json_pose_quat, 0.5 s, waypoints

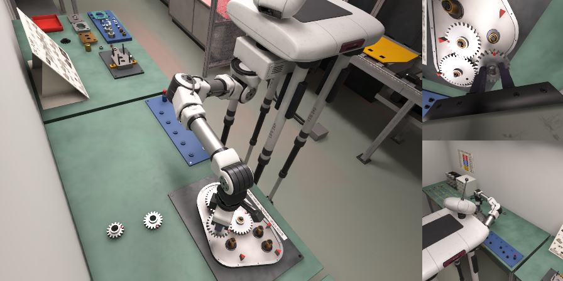R 621 434 102, 1 -1 -100, 77 63 0, 29. Base. Camera 922 681 832, -45 -53 -72, -84 53 13
{"arm": {"position": [0.621, 0.434, 0.102], "rotation": [0.005, 0.428, 0.904, -0.004], "gripper": 0.029}, "base": [0.000, 0.000, 0.000]}

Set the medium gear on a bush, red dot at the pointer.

{"arm": {"position": [0.599, 0.484, 0.096], "rotation": [0.007, 0.549, 0.836, 0.002], "gripper": 0.001}}
